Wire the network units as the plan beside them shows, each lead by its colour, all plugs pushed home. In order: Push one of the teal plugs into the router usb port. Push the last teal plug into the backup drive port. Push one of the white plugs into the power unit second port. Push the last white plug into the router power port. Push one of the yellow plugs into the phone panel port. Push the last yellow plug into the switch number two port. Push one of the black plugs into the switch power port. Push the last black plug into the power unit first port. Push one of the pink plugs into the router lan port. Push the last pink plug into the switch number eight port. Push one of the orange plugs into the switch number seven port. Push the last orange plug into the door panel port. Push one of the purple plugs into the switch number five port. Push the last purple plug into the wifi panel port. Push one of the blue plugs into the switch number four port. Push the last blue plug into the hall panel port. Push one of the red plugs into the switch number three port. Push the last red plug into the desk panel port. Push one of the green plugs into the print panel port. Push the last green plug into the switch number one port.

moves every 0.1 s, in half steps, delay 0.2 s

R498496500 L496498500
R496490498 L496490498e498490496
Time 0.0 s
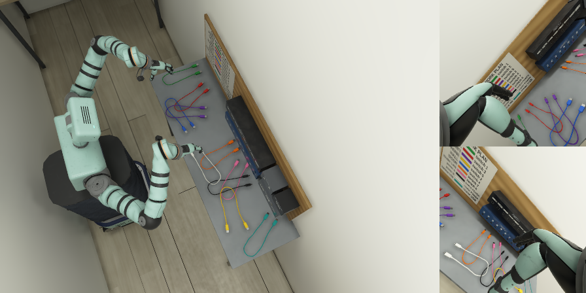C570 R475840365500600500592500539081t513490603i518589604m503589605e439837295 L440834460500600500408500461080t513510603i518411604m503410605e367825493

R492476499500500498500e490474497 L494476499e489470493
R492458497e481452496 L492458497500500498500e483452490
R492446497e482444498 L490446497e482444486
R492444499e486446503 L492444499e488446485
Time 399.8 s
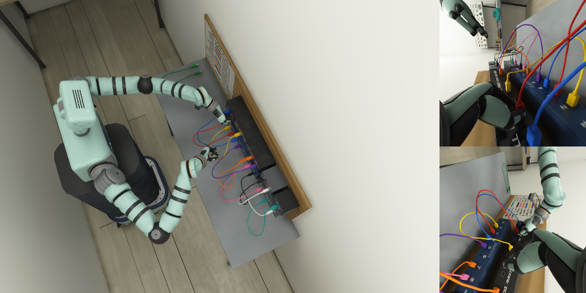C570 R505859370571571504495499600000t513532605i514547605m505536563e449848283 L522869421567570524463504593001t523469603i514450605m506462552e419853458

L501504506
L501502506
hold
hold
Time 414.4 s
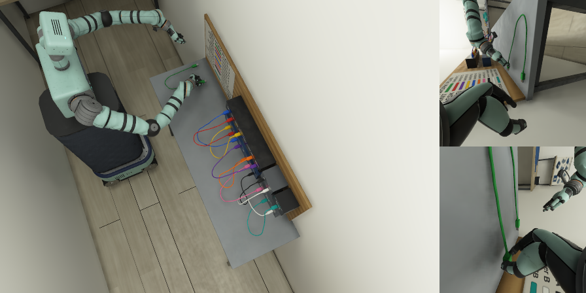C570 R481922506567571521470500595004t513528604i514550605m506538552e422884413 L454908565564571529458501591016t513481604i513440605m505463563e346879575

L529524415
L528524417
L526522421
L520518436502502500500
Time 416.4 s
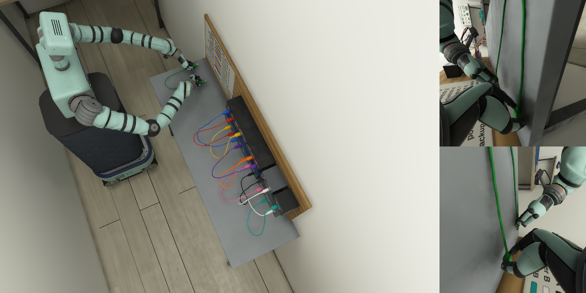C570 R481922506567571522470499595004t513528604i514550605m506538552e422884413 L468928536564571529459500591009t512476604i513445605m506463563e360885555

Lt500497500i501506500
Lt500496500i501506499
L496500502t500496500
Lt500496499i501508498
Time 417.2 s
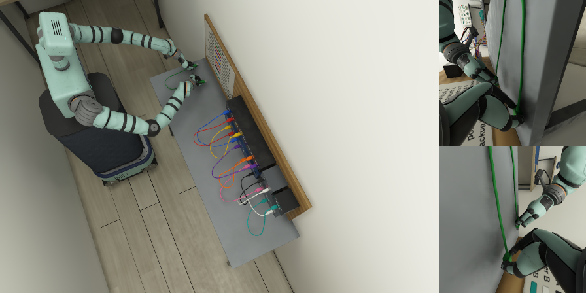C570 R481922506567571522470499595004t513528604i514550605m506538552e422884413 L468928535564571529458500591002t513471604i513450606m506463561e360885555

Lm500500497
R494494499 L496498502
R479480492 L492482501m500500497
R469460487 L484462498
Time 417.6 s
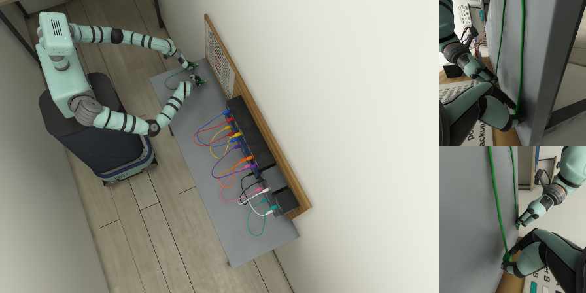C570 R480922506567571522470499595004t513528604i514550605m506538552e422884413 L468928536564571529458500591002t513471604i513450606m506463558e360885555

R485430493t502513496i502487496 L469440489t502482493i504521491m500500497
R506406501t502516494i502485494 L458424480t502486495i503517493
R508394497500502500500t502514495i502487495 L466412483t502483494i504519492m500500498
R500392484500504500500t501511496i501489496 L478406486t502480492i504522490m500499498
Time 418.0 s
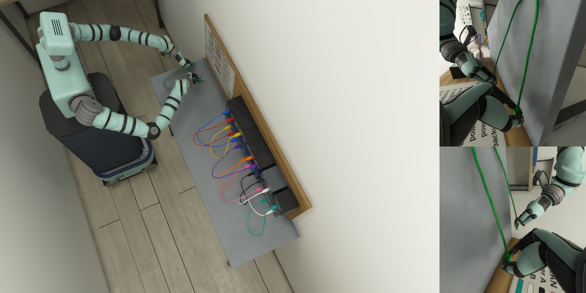C570 R478909505567571522470499595003t513528604i514550605m506538552e424880409 L462916533564571530458500591002t513472604i513450606m506463555e355885562

R487396467500506500500t501512496i502487496 L463418474t503477491i505524489
R475404452500508500500t501515495i502485494e510466459 L438436460500502498500t503475489i505527487
R466410439500510500500t501518493i503482492 L425446451
R461416432500512500500t502520492i504480491 L420452450e477512510
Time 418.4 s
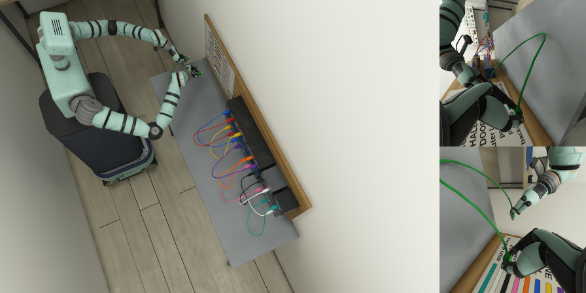C570 R476887498568571518475499597003t513528604i513550605m506538552e428871402 L454900528565570529459500591003t513472604i513451606m506462553e352882568

R458422428500514502500t502523491i504478490 L420454448500500500500i505526487
R456430426498514502500t503525489i505476488 L427456451t503476490i504525488
R454446420498514502500 L437462458500500500500t503477490i504524488
R455466418500514500500 L451470469t503478491i504522489
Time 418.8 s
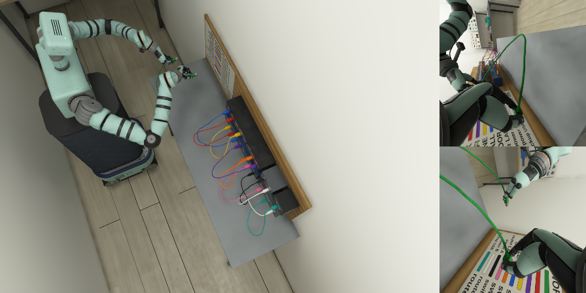C570 R467870482570571512484499599003t513528604i514550605m506538552e427862387 L437890517566569530459500591003t513472604i513451606m506462553e348884570

R463490429500514500500 L472484483t503479492i504522490
R473510449498510502500 L489494493i504521490
R485512473 Lt502485495i502515494
Lt501491497i501510497
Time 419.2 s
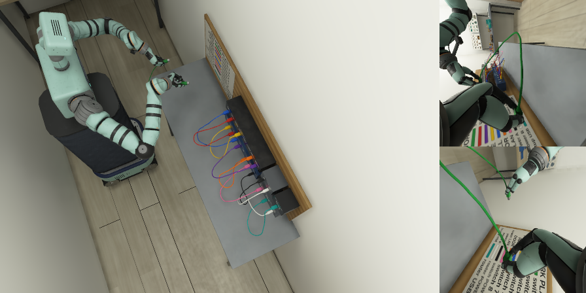C570 R459867467571571505493499600003t513529604i513550605m506538552e421856373 L430886513566569530459500591003t513472604i513451606m506462553e348884570

Rt502522491i504479490 Lt501490497
Rt501514495i502486495
Rt501511496i502489496 Li502512496
R496496498
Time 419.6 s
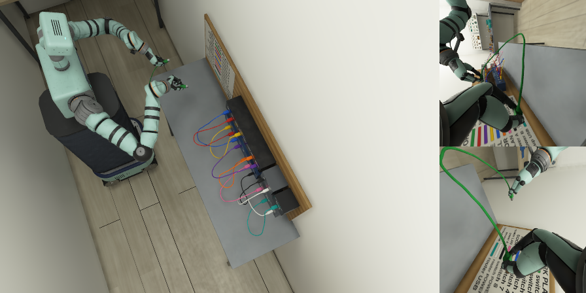C570 R459868466570571505494500600003t513528604i513550605m506538552e420856372 L431886513565570529459500591004t513473604i513450606m506462553e348884570

hold
Lt502489497
hold
B500496500
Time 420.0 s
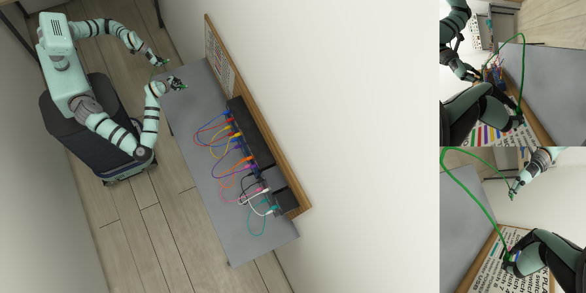C570 R459868466570571505494500600003t513528604i513551605m506538552e420856372 L430886513565570530459500591004t513473604i513450606m506462553e348884570

B500488500
B500477500
B500467500
B500458500
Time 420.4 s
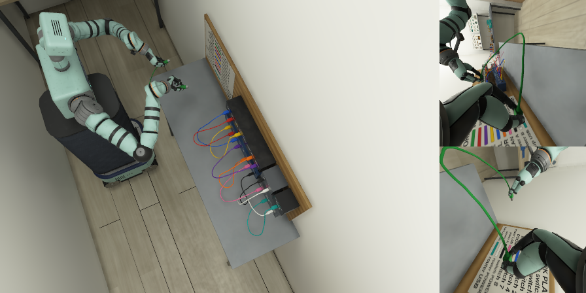C570 R460868463570571504494500600003t513528604i513551605m506538552e422856367 L432886510566570529459501591004t514473604i513450606m506462553e350884566

B500450500
B500444500
B499439500
B499435500
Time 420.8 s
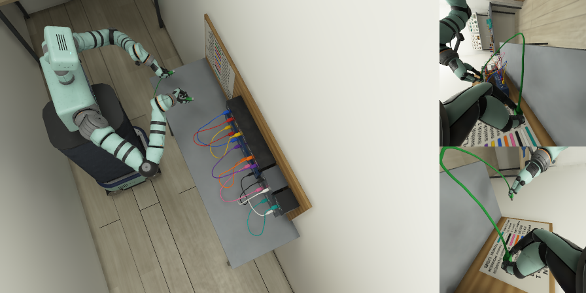C570 R470868442570571504494500600003t513528604i513551605m506538552e431856348 L442886489565570529459500591004t514473604i513450606m506462553e359884546

L498496498 B500433500
B500433500
Lt500489497 B500434499
B500438499
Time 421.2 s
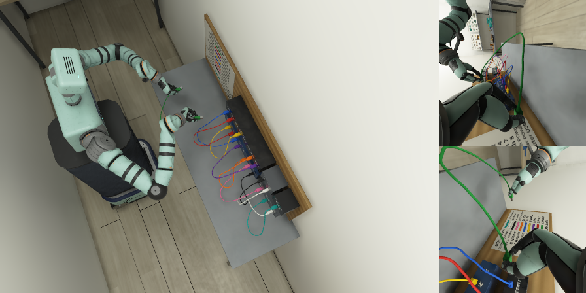C570 R482868415570571505494500600003t513528604i513551605m506538552e443856321 L454886463565570530459500591004t514473604i513450606m506462553e371883520

B500443500
B500449500
B500456500
B499465500
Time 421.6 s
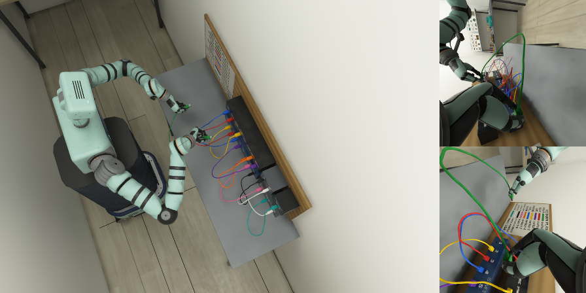C570 R494868390570571505494499600003t513528604i513551605m506538552e454856299 L466886437565570530459500591004t513473605i513450606m506462553e382884497

B499475500
B500485500
hold
hold
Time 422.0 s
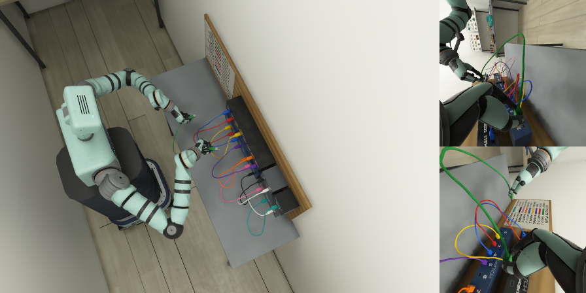C570 R498868381570571505494499600003t513528604i513551605m506538552e459856288 L470886428565570530459500591004t513473605i513450606m506462553e386884487

hold
hold
hold
hold
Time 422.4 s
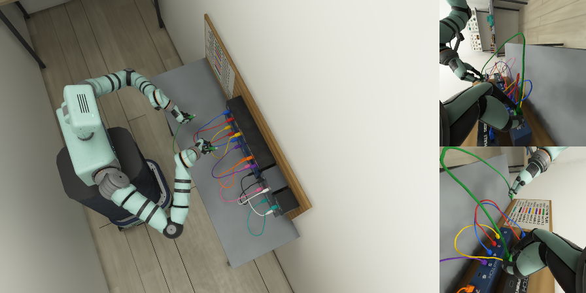C570 R498868382570571504494500600003t513528604i513551605m506538552e459856288 L470886429566570529459501591004t513473605i513450606m506462553e387883486

hold
hold
hold
hold
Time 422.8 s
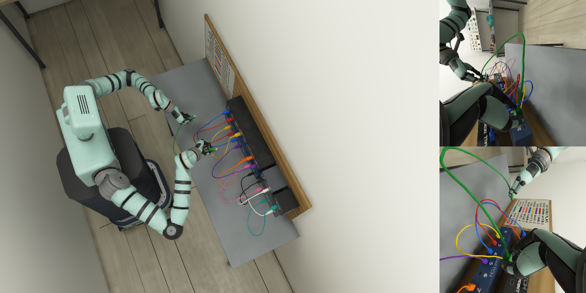C570 R498868381570571504494500600003t513528604i513551605m506538552e459856287 L470886429565570529459500591004t513473605i513450606m506462553e387883486

hold
hold
L517506508498500502500
Rt501510497 L536516518494500503500
L553524525t501488496
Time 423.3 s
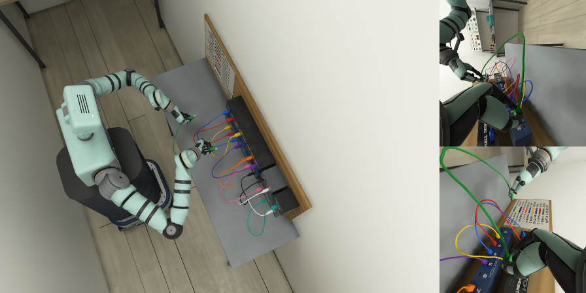C570 R498868382570571505494500600003t513528604i513551605m506538552e459856288 L470886429565570529459500591004t513473605i513450606m506462553e387883486

L563530526t501486495i503514495
L567530521t501484494i503516494
L566526515t501482493i503518492
L561522508t502480492i503521490
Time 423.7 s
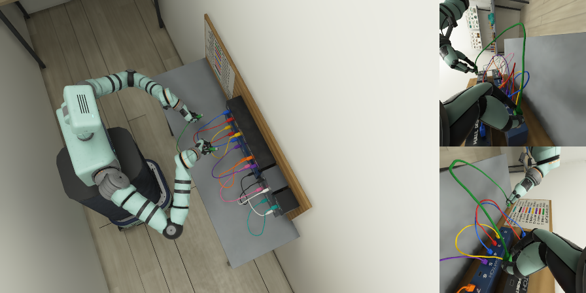C570 R498868382570571504494500600004t513528604i513550605m506538552e459856288 L483893434564572528459502591003t513472604i514450606m506462553e391883483

L556516498t503477490i504524488
L549512485t503475489i505525488
L542508474t504474488i505525487
L539504468i505526487
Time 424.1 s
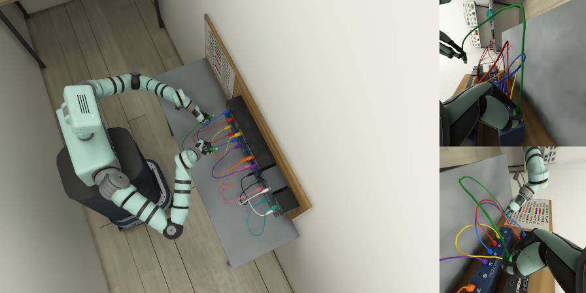C570 R498868382570571504494500600004t513528604i513550605m506538552e459856288 L497898435564572528459502591003t512472604i513451606m506462553e399881477

L535502470t503475489i505527486
L533500485
L528498499t503476490i505526487
L515496505
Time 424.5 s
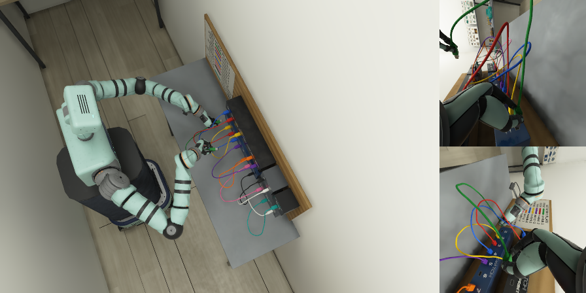C570 R498868381570571504494500600004t513528604i513550605m506538552e459856288 L506900428564571528459502591003t512472604i514451606m506462553e405878470

Lt503480492i504522490
L496496500t502487496i503515495
Lt501490497i502512496
hold
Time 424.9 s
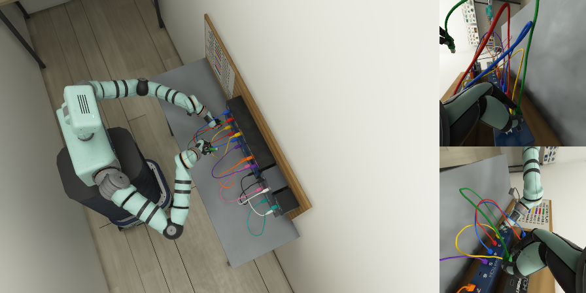C570 R498868382570571504494500600004t513528604i513550605m506538552e459856288 L509900429565571528459502591003t512472604i513451606m506462553e407877468

Lt501490497
Lt502490497i502512496
hold
hold
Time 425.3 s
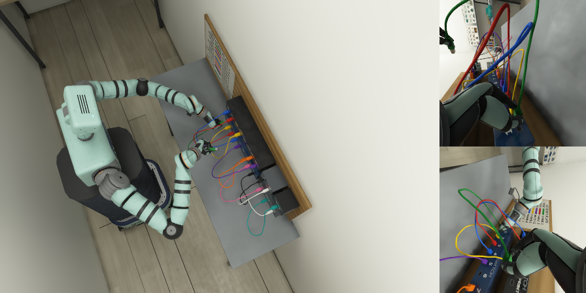C570 R498868381570571504494500600004t513528604i513550605m506538552e459856287 L509900429565571528459502591004t512473604i513451606m506462553e407877468

L496498504494502501500
L499500508490502499500t501489497i501513496
L503500510492500499500
L507498509496500500500
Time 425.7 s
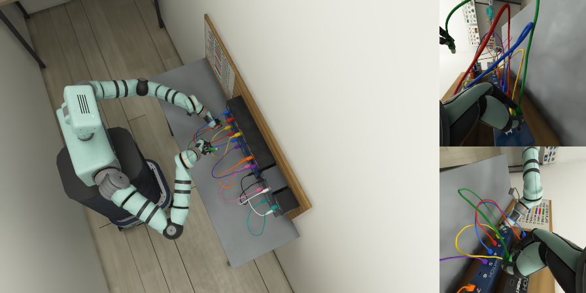C570 R498868381570571505494500600004t513528604i513550605m506538552e459856287 L509900429565572525460505591004t513473604i514451606m506462553e406877469

L509496505498500500500
L507496505i502511496
Lt500488496i502512495
Lt499487496i502514495
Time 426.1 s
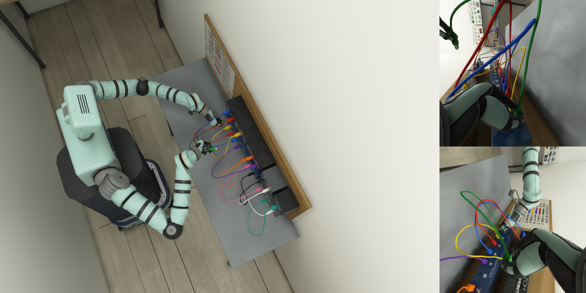C570 R498868381570571505494500600004t513528604i513550605m506538552e459856287 L511901430565573523460507591004t514473605i513451606m506462553e407876468

Lt499485495i503516494
Lt500481493i504521491
Lt500479492i505524489
L500498504t499478491
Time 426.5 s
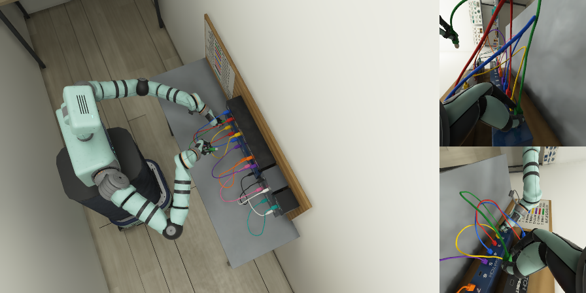C570 R498868381570571505494500600004t513528604i513550605m506538552e459856288 L511901430565573523460507591003t514472604i513450606m506462553e407876468

hold
hold
Lt499479492
hold
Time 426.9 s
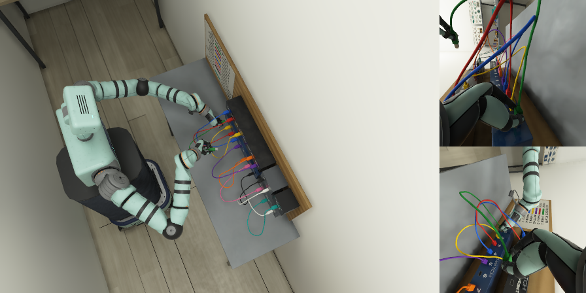C570 R498868381570571505494500600004t513528604i513550605m506538552e459856288 L511901430565573523460507591003t514472604i513451606m506462553e407876468

Lt499480492i505523489
L498498502t498481493i504522490
L492498501
L488498497
L485498495t500481493i503521491
L485496495t503487496i502515494
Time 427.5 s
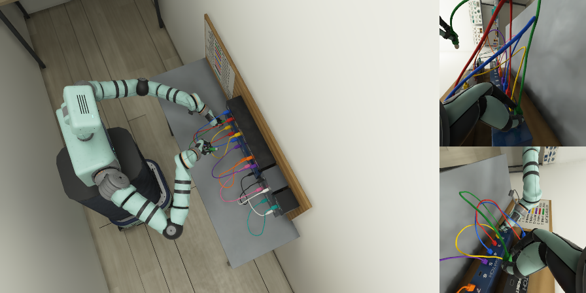C570 R498868382570571505494500600004t513528604i513550605m506538552e459856288 L510901430565573523459507591003t511472604i514451606m506462553e407877469

Lt505492498i500510497
Lt506492498
Li500509497
hold
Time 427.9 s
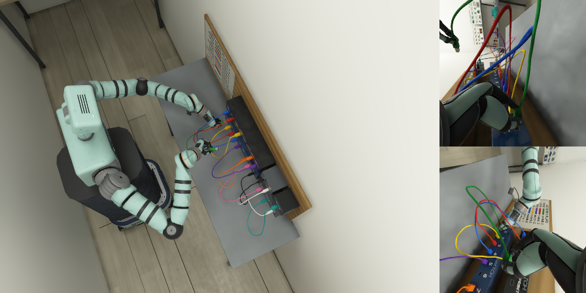C570 R498868381570571505494500600004t513528604i513550605m506538552e459856287 L509901429565573523459507591004t509473604i514451606m506462553e406878469

Lt502491498
Lm500500501
hold
hold
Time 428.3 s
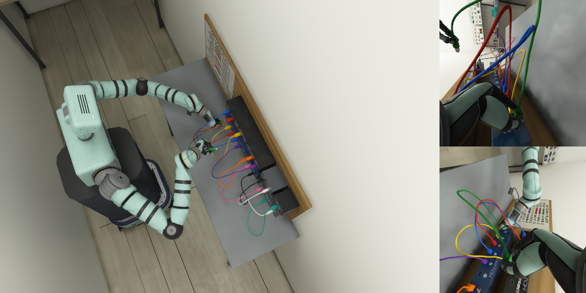C570 R498868382570571504494500600004t513528604i513550605m506538552e459856287 L509901429565573523459507591004t512474605i513451606m506462553e406878469

L496496502
hold
hold
hold
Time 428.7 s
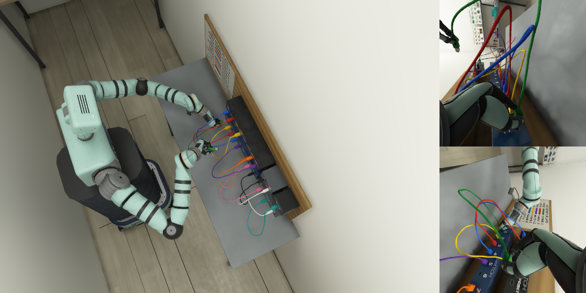C570 R498868381570571504494500600004t513528604i513550605m506538552e459856287 L509901429565573523459507591004t512474605i513451606m506462554e406878469

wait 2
L502496500500498500500
L506496501
L506496503
L507496505
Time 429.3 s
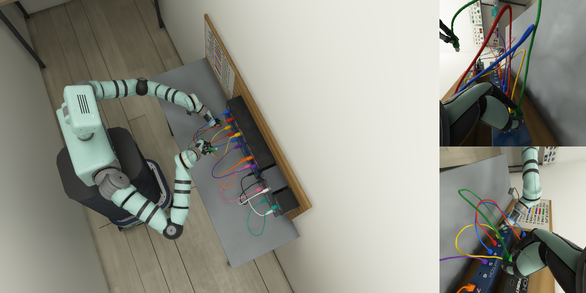C570 R498868382570571504494500600004t513528604i513550605m506538552e459856287 L509901429564573524459507591004t512474605i513451606m506462554e406877469

L505496506
L504496504
L502498504
hold
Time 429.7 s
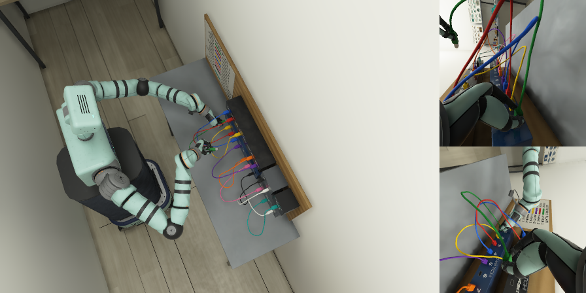C570 R498868381570571504494500600004t513528604i513550605m506538552e459856287 L511901430564573524459507591004t512474605i513451606m506462554e407876468

Lt500489497i501510497
Lt501487496i502512496
L498496502t501486495i502513495m500500499
Lt501485495i502515494
